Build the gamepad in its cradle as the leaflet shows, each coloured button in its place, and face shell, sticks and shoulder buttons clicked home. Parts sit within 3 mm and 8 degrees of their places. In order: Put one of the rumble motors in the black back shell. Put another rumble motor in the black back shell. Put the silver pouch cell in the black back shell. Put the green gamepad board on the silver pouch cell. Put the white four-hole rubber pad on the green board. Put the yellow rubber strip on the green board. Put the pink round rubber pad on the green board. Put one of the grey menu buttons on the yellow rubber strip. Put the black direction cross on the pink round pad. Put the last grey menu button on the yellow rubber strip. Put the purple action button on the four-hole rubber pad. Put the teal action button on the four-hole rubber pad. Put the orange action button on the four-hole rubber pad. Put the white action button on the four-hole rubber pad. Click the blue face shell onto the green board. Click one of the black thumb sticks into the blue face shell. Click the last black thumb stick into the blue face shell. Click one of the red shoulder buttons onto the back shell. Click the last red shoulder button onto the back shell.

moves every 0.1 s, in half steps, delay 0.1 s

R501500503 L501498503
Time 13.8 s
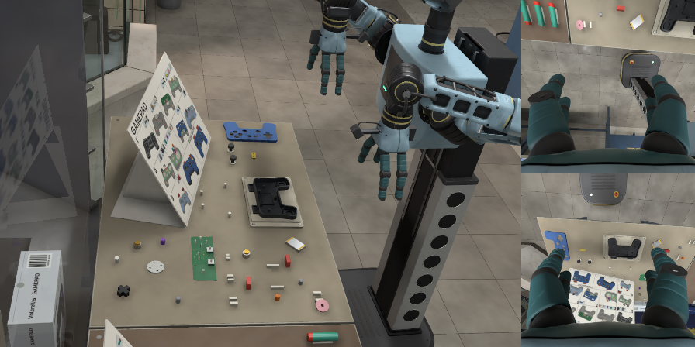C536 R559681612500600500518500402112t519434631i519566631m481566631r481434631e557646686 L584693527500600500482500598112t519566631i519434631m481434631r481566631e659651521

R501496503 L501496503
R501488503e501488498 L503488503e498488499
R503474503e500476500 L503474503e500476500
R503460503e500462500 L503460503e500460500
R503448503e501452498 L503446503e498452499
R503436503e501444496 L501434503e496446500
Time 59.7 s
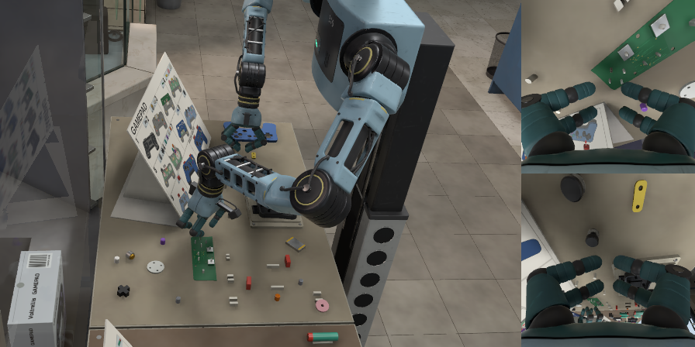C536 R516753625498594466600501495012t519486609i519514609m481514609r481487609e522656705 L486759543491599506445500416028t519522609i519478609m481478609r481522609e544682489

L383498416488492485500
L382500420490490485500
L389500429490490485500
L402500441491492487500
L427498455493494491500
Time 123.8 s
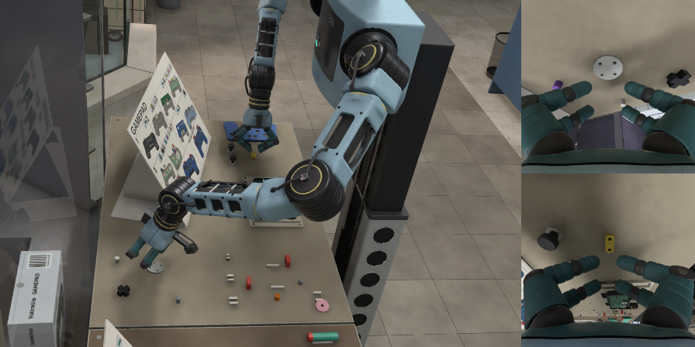C536 R525760636500594466600500502018t519483609i519517609m481517609r481483609e533657711 L462760522469594515455500411036t519526611i519474611m481473611r481526611e542675485

L506520501
L506524501500498500500
L504524498
L502520500
L502514500
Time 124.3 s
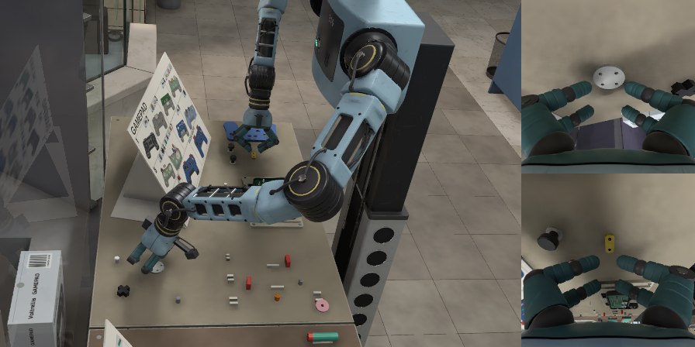C536 R525760636500594466600501502018t519483609i519517609m481517609r481483609e533657711 L463765522469594515456500410036t519526611i519474611m481473611r481526611e542677487

L502508500
L502504500
hold
Lt500496498i500503498m500504498r500496498
Lm500509498r500492498
Li500504499r500495499
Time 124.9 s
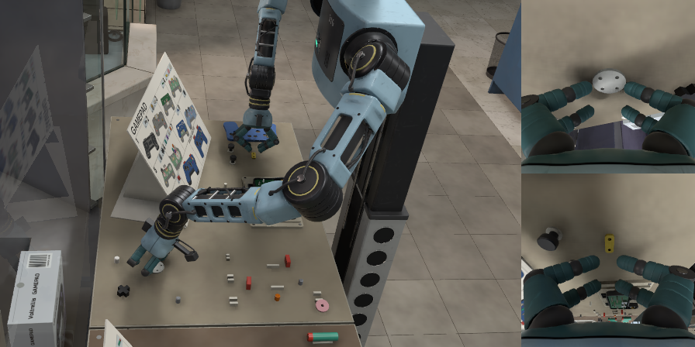C536 R525760636500594466600500502018t519483609i519517609m481517609r481483609e533657711 L463766522469594515456500410032t519524609i519475609m481476610r481523610e542678487

Lt500495500i500505500m500505499r500495499
Li500505500
Lt500499500i500502499m500502499r500497499
Lt500497498i500506497m500506497r500494497
Lt500494496i500509495m500510495r500491495
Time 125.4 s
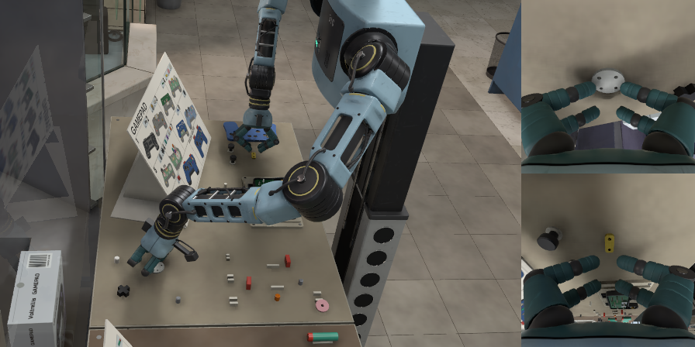C536 R525760636500594466600501502018t519483609i519517609m481517609r481483609e533657711 L463766522469594515456500410026t519521609i519479609m481482609r481518609e542678487

Lt500493496i500510494m500509495r500491495
Lt500492496i500511494m500507496
L502498500500500500500m500504499
L502494500m500501500r500499500
L502488500t500494497i500508496m500498502r500502502
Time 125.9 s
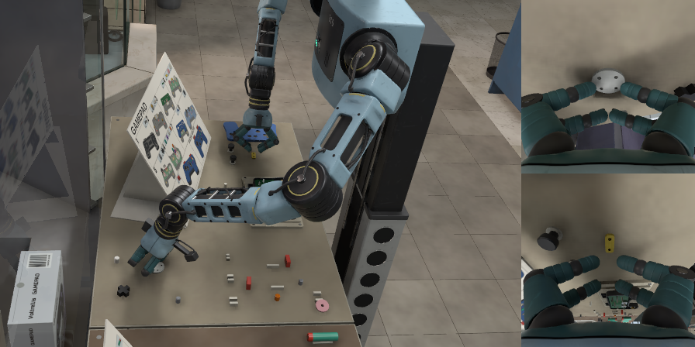C536 R525760636500594466600500502018t519483609i519517609m481517609r481483609e533657711 L463766522469594515456500410026t519521609i519479609m481492604r481509604e542678487

L508474503t500497499i500505498m500494504r500505504
L519460510500502500500i500504498m500494504r500506504
L537452524500504500500
L562454543500506500500
L586464562500508500500i500505498m500500499r500501500
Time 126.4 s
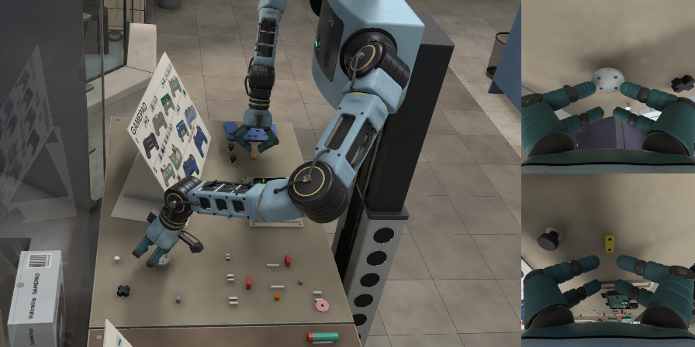C536 R525760636500594466600500502018t519483609i519517609m481517609r481483609e533657711 L466759524469594515455500411026t519521609i519478609m481487608r481514608e544675484

L604478578500510500500t500496498i500506497m500502499r500498499
L610490591500512500500i500507496m500503498r500497498
L612496597502514498500t500495498i500508496r500496498
L609498601502514498500m500502499
L605498605502512498500r500499500
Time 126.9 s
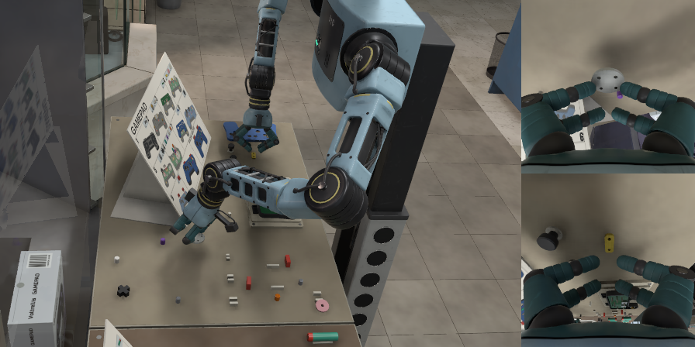C536 R525760636500594466600500502018t519483609i519517609m481517609r481483609e533657711 L487756541471594517448499415026t519521609i519478610m481489606r481512606e552675480

L600498608500512500500i500507496m500499500r500501500
L596498612500512500500t500497499i500505498m500497502r500503502
L594498613500512500500t500498499i500504498r500504502e499546542
L589498617502512500500
L585498620502514500500
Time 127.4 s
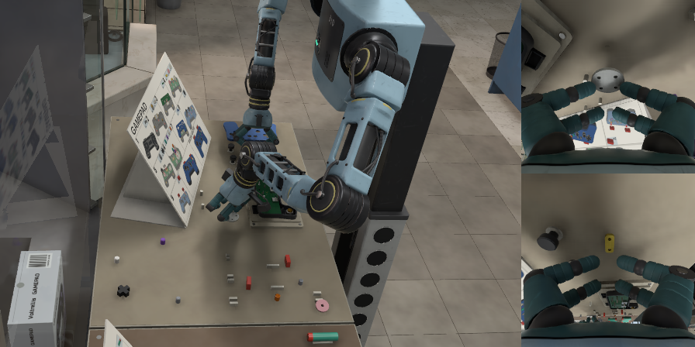C536 R525760636500594466600500502018t519483609i519517609m481517609r481483609e533657711 L507756563472594519441499419026t519521610i519478610m481487607r481514608e554683485

L581498624502514498500
L574498625500512500500
L570496629500512500500
L561496622500512500500
L550496608502510500500
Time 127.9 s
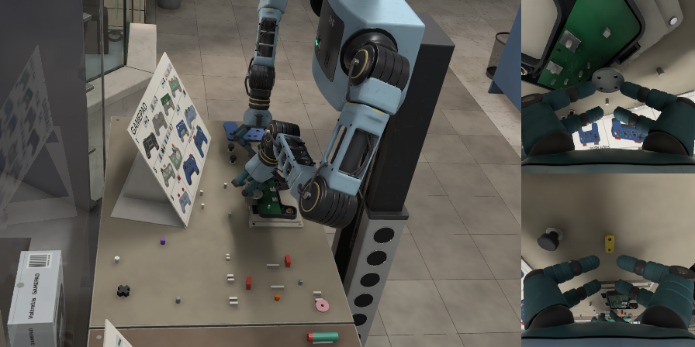C536 R525760636500594466600500502018t519483609i519517609m481517609r481483609e533657711 L522756589474594522434500425026t519521610i519478610m481487608r481515608e553694501

L537498585502508500500
L524498555t500497498i500505497r500499499
L515502530m500501499
L509504511i500504498m500499500
L504506502
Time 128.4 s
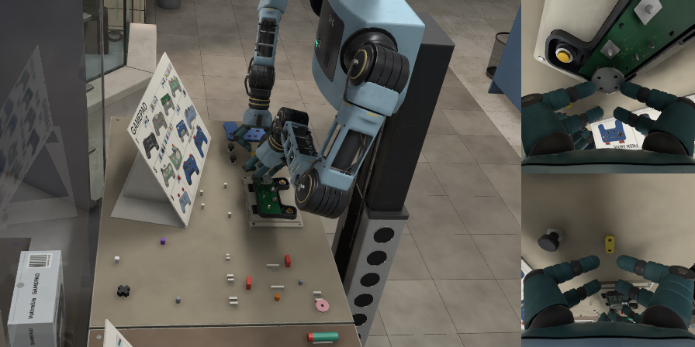C536 R525760636500594466600500502018t519483609i519517609m481517609r481483609e533657711 L528756604475594524431500428026t519521609i519478609m481487607r481514607e553700515

L502508498m500499500r500500501
Li500505498
L502504498m500501500
hold
hold
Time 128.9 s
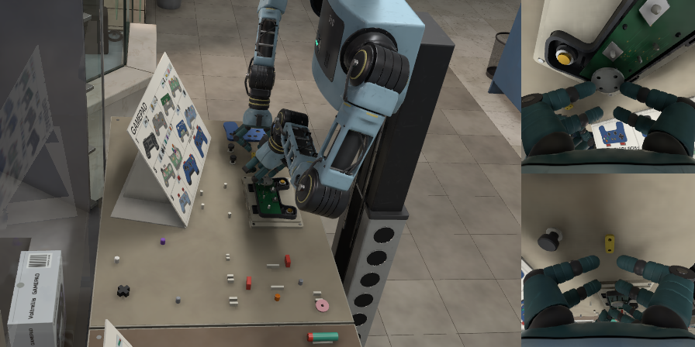C536 R525760636500594466600500502018t519483609i519517609m481517609r481483609e533657711 L528757604475594524431500428026t519521609i519478610m481487608r481515608e553700515

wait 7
L502498496
hold
hold
L502500498
hold
hold
hold
hold
hold
L500500500
L498502500500502500500t500498499i500505497m500499500
L498502502
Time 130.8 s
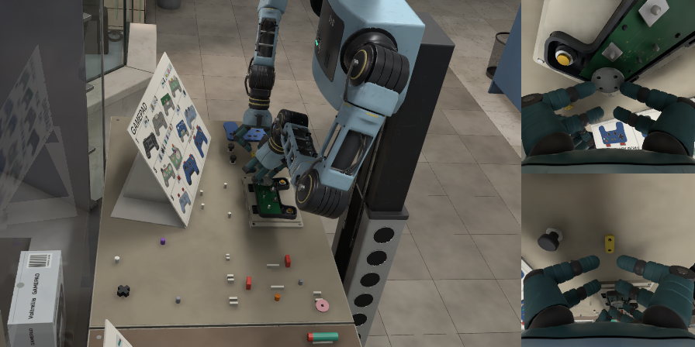C536 R525760636500594466600500502018t519483609i519517609m481517609r481483609e533657711 L528757604476594524431500428026t519521609i519478610m481487608r481515608e553700515

L498504500
L500506500
L502506498
hold
L502502498
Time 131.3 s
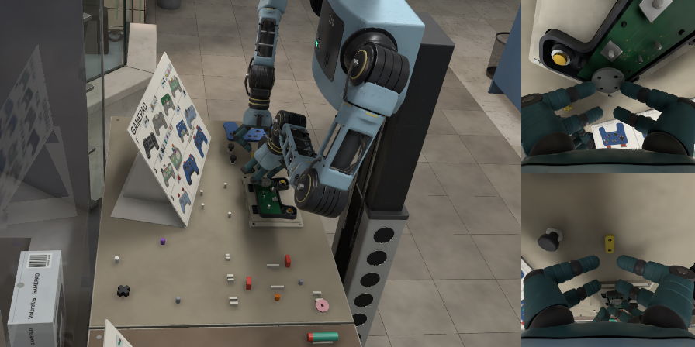C536 R525760636500594466600500502018t519483609i519517609m481517609r481483609e533657711 L527758604476594524430500429026t519521609i519479609m481486608r481515608e553700516

hold
hold
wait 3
R504506496 L502500498
R506512497 L504502498
R506520497 L504504498
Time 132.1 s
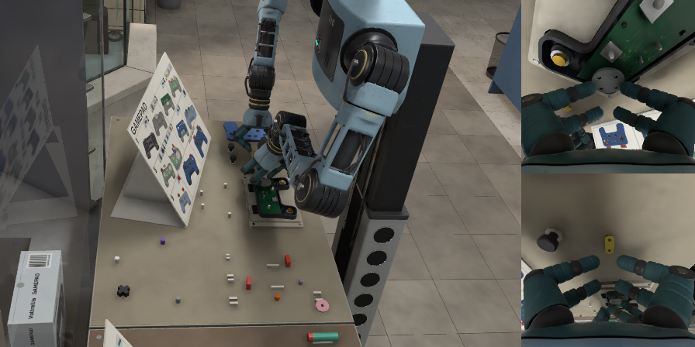C536 R525760636500594466600501502018t519483609i519517609m481517609r481483609e533657711 L527758604476594524430500429026t519521609i519479609m481486608r481515608e553700516

R506522499 L502506498
R504522498 L502506498
R502518498 L502506498
R500514498 L502506498
R502508498
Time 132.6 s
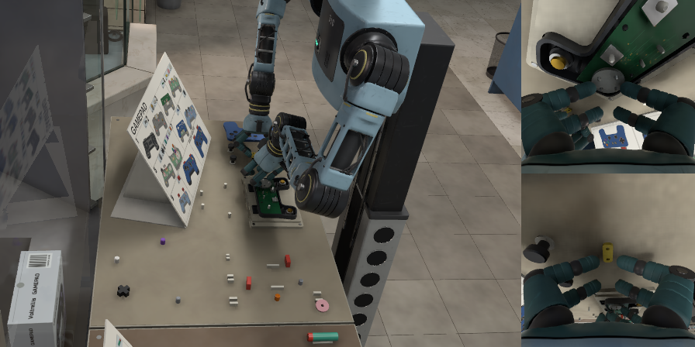C536 R525765636500594466600500502018t519483609i519517609m481517609r481483609e531660709 L527760604476594524430500429026t519521609i519479609m481486608r481515608e553700516

R502504498
L502502498
hold
Rt500505500i500495500m500495500r500505500 L502500498t500498499i500503498
Lt500499500i500501500
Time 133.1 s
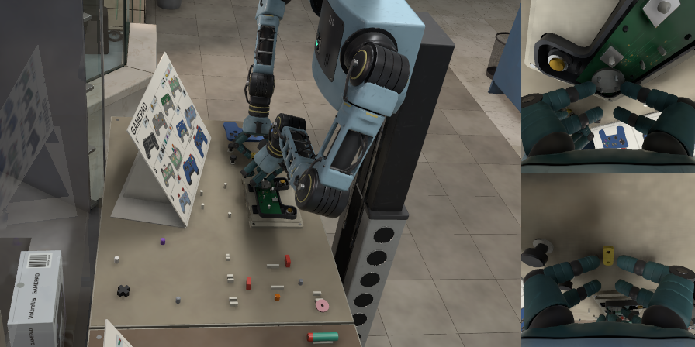C536 R525766636500594466600500502016t519484609i519517609m481516609r481484609e531660709 L527760604476594524430500429026t519521609i519479609m481486608r481515608e553700516

Rt500505500i500495500m500495500r500505500 Lt500501500i500499500m500499500r500501500
Rt500505500i500495500m500495500r500505500 Lt500504500i500497500m500496500r500504500
Rt500505500i500495500m500495500r500505500 Lt500505501i500495501m500494500r500506500
Rt500505500i500495500m500495500r500505500 Li500497500m500490501r500509501
Rt500502500i500497500m500495500r500505500 Lt500501500r500508501
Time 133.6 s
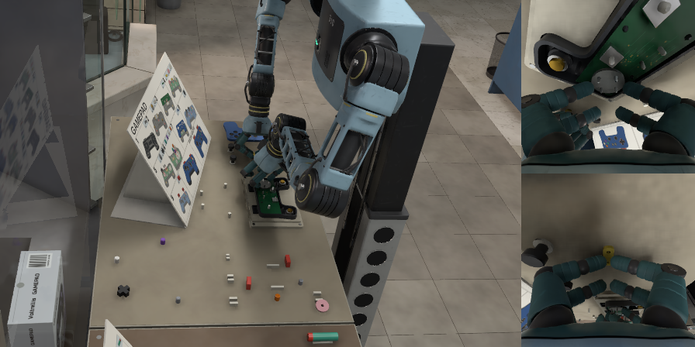C536 R525766636500594466600501502002t519492610i519510610m481508609r481491609e531660709 L527760604476594524430500429034t519525610i519475610m481481608r481520608e553700516

Rt500501499i500499499m500500499r500501500 Lm500494502
Rt500503497i500496497m500498498r500502498 Lm500497501r500503501
Ri500495496m500498497r500502497
Rt500504498m500497498r500503497
Rt500503499i500496498m500498499r500501499
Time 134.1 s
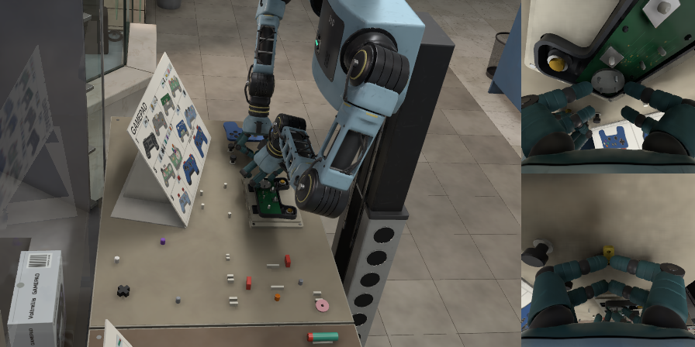C536 R525766636500594466600500502002t519492609i519510610m481507608r481494608e531660709 L527760604476594524430500429034t519525610i519475609m481475609r481525610e553700516

Rt500502499m500499500
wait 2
Rt500503498i500495497m500498499r500502499 L502494498
L502488498
Rm500497498r500503498 L502478498
L502472498500498500500
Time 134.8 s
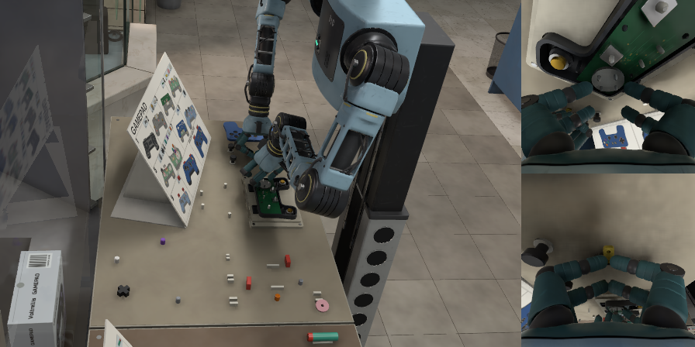C536 R525766636500594466600500502002t519492610i519510610m481506608r481493608e531660709 L527759604476594524430500429034t519525610i519475609m481475609r481525610e553700516

L503474494500494500500
L503482488498488500500
L504490480498482500500
L505496472498474500500
L508498463500464500500
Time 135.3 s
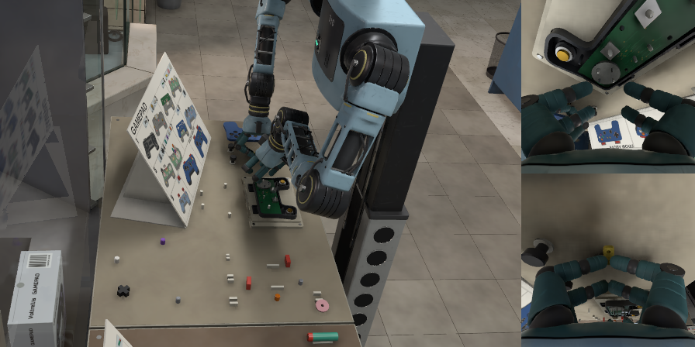C536 R525766636500594466600500502002t519492610i519510610m481506608r481494608e531660709 L527755601474594521437500422034t519525610i519475609m481475609r481525610e554700514

L509500455500458498500
L510500449498452498500
Rm500498499r500502499 L512500445498450498500
L513500443498450498500
Ri500495496r500502498 L513500443498450498500
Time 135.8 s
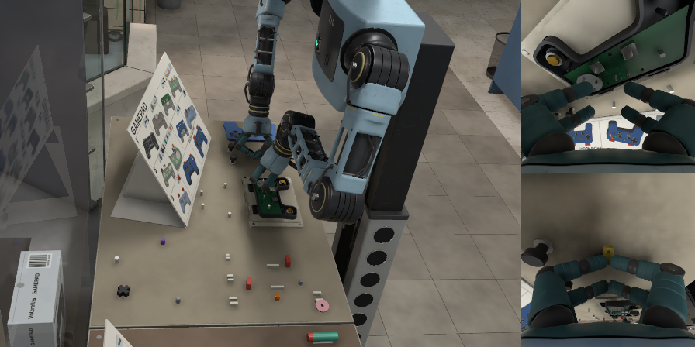C536 R525766636500594466600500502002t519492610i519510610m481506608r481493608e531660709 L529755591471595511465501406034t519525610i519475609m481475609r481525610e562700510

Ri500496497m500499499r500501499 L515500443498450498500
L515500443498452498500
Rt500502499 L516500444498452498500
R502496498 L515500443500454498500
R502492498 L515500443500454498500
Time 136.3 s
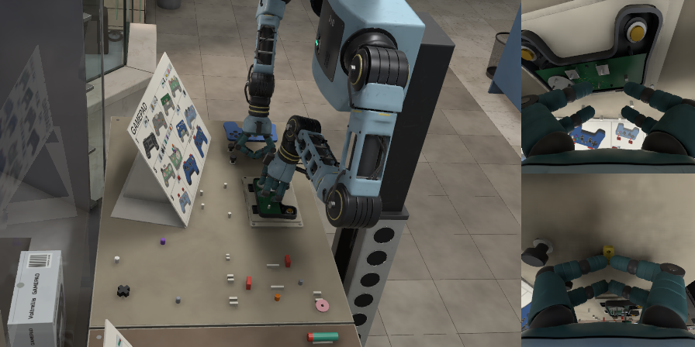C536 R525766636500594466600500502002t519492610i519510610m481507608r481493608e531660709 L531755581470596502496501400034t519525610i519475609m481475609r481525610e568700507

R502484496 L516500444500456498500
R504472486 L516500444500456498500
R505460472500498500500e492488501 L516500444500458498500
R508454447500496500500 L516500444500458500500
R511456419 L516500445500458500500
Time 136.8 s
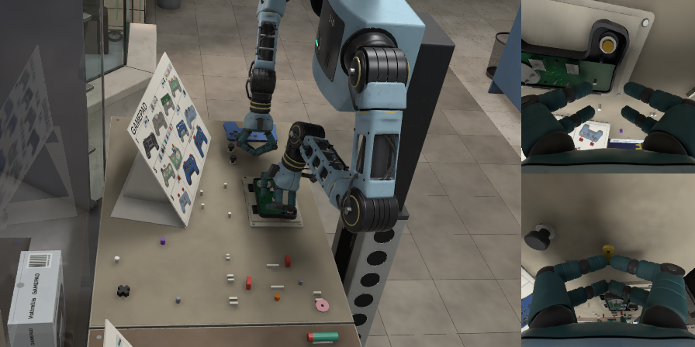C536 R526761633500594466600501503002t519492610i519510609m481507608r481493608e531659709 L534755569473596493527501404034t519525610i519475609m481475609r481525610e575697502

R513466389500494500500 L518500446500460498500
R515478369500492500500 L518502446500462498500
R517486355500492500500 L518500446500462498500
R519492351500492500500 L518500446500462498500
R519494355500492500500 L518500448500464498500
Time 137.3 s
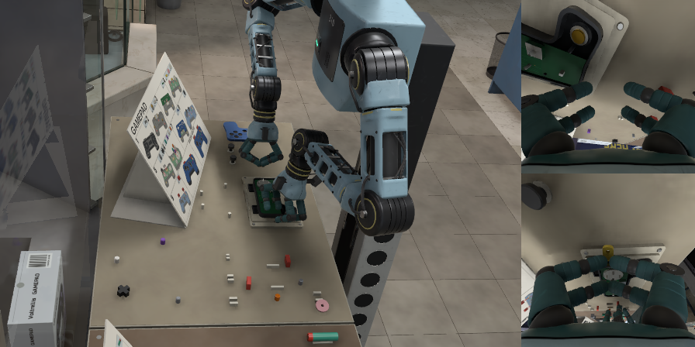C536 R529755606503594467600500508001t519492610i519509609m481507608r481493608e519672694 L538755557478596486555501417034t519525610i519475609m481475609r481525610e582693495

R520494363 L520500448500464498500
R515494383498494502500t500503498i500497499 L520502448500466500500
R513496407m500498499r500502499 L520500450500466500500
R509498441i500497499 L520500450500468500500
R506500468t500504497i500496497m500497498r500503498 L520500450500468498500e510470467
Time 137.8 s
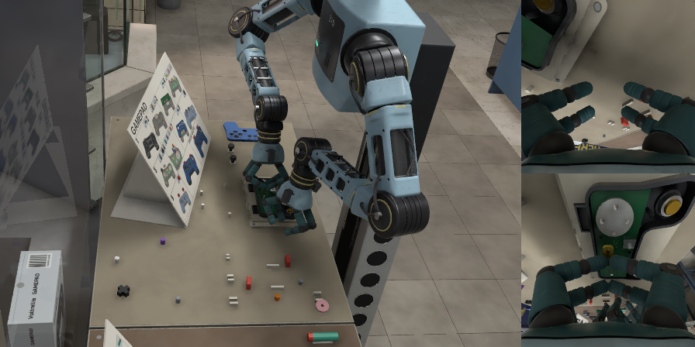C536 R531755584504594466599500512000t519493610i519509609m481506608r481493608e513681676 L541755547482597482573501431034t519525610i519475609m481475609r481525610e586689491

R503504488t500503498i500496498m500498499r500502499 L520500452502468498500
R502508496500498500500t500502498i500497498m500499499r500501499 L520500452502470498500
R502508500 L520500452500470500500
R502508500 L520500452500472500500
Rt500502499 L520500452500472500500
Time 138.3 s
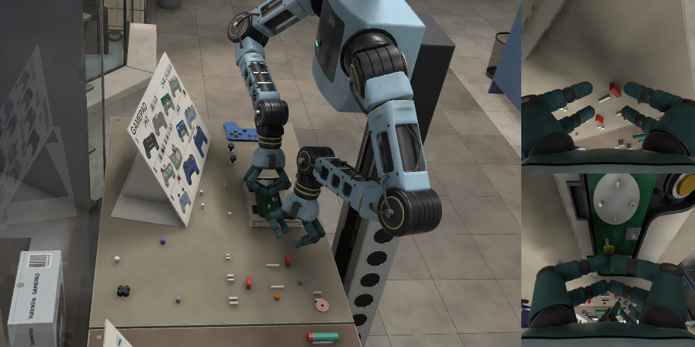C536 R532756581504594466599500513001t519493609i519510610m481507608r481493608e513683672 L546756536487597480587501451034t519525610i519475609m481475609r481525610e589680483

L520500452500474500500
L520500452500474500500
L520498452500476500500
L519498454502476500500
L519500454502478500500
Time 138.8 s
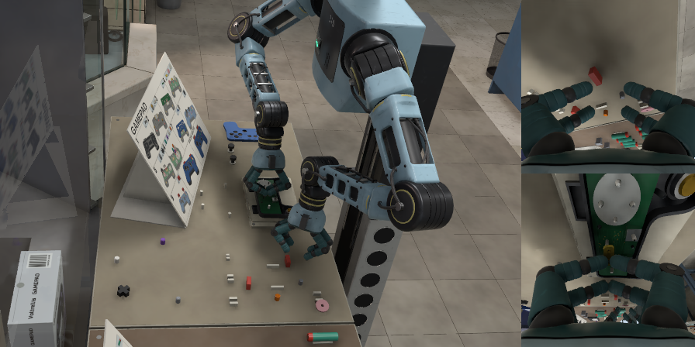C536 R532756581504594466599500513001t519493609i519510610m481507608r481493608e513683672 L549756525491597479595502467034t519525610i519475609m481475609r481525610e590671477

L519500454502478500500
L517500454500480498500
L517498454500480498500
L517498454500480500500
L519498454500482500500
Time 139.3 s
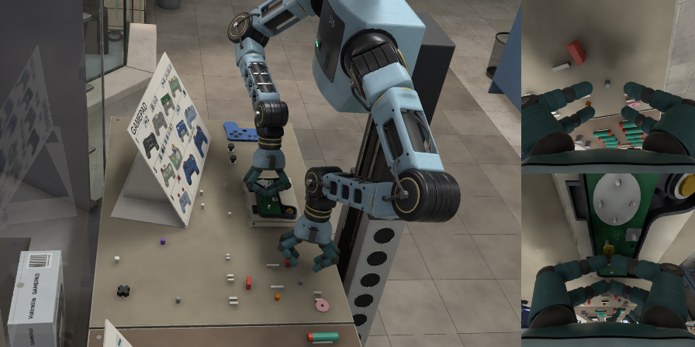C536 R532756581504594466599500513001t519492609i519510610m481507608r481493608e513683672 L553756516495598479598501482034t519525610i519475609m481475609r481525610e587661471

L519500454500482500500
Rt500502499i500495496 L519500454500484500500
L517498454500484500500
L517498454500486500500
L517498454500486500500
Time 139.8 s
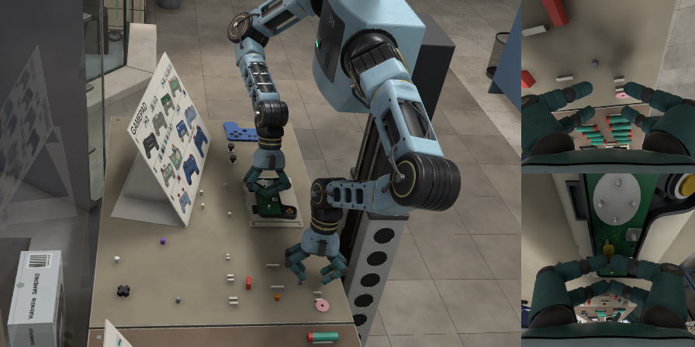C536 R532756581504594466599500513002t519492610i519510610m481507608r481493608e513683672 L557756506497598479600502494034t519525610i519475609m481475609r481525610e582650467

L517498454500488500500
L517500456500488500500
L517500456500488500500
L517498456502490500500
L517498460502492498500
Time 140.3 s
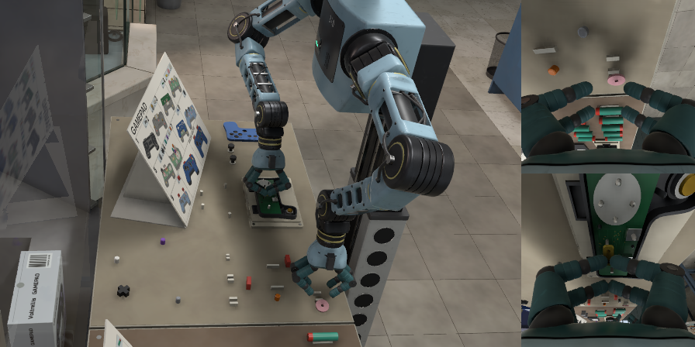C536 R532756581504594466599500513002t519492610i519510610m481507608r481493608e513683672 L559756497498598479600502502034t519525610i519475609m481475609r481525610e577643465

L516498462500492498500
L514502467
L511506473500496500500
L508514481500496500500
L505520489
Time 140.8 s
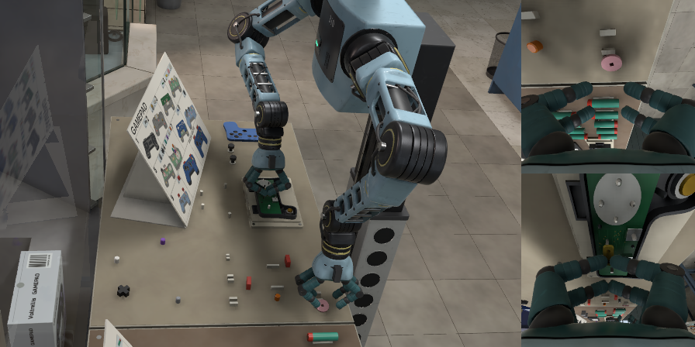C536 R532756581504594466599500513002t519492610i519510610m481507608r481493608e513683672 L562757489500598480600501506034t519525610i519475609m481475609r481525610e573636464

L504518496
L502514498
hold
hold
L502500502
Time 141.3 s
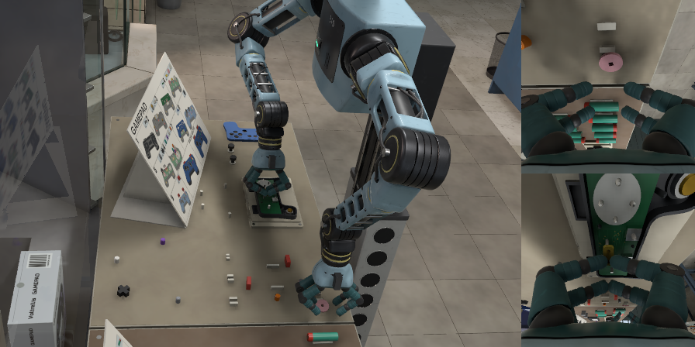C536 R532756581504594466599500513002t519492610i519510610m481507608r481493608e513683672 L562760488500598480600501507034t519525610i519475609m481475609r481525610e575639464

hold
hold
hold
R502500504
L501498506
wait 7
R500500504500506500500
